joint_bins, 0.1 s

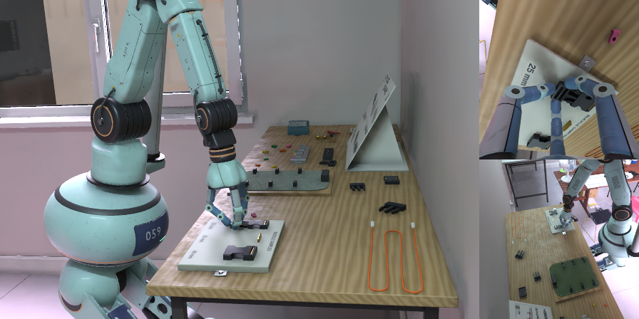R joints 12 11 137 18 17 -47, 317 -61 26, 10 3 -99, 95 31 11, 25, tips 0 -15 142, 22 6 144, -23 6 144. Torso joints 184. Base. Camera 961 -1192 482, -47 85 -23, 88 47 -5

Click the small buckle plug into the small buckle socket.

128 128 128 128 128 128 18 128 128 128 128 128 128 128 128 128 128 128 128 128
